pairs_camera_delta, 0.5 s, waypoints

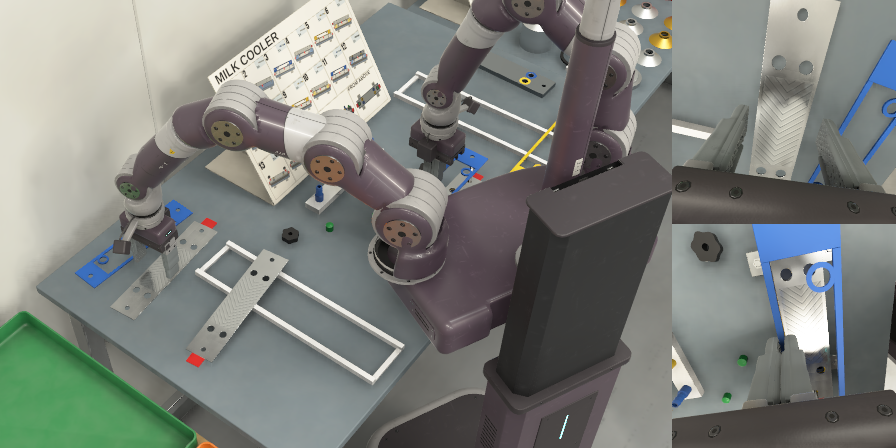R 190 -92 1897, 0 68 73, 80 44 -41, 5. L -342 71 1850, 0 68 73, -85 -38 36, 67. Base. Camera 1445, 0 -68 -73

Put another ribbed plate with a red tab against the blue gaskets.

R: position x=+2 y=+0 z=+1 grip=-5 | L: position x=+1 y=-2 z=+1 rotation rx=-0.1 ry=-0.2 rz=+0.0
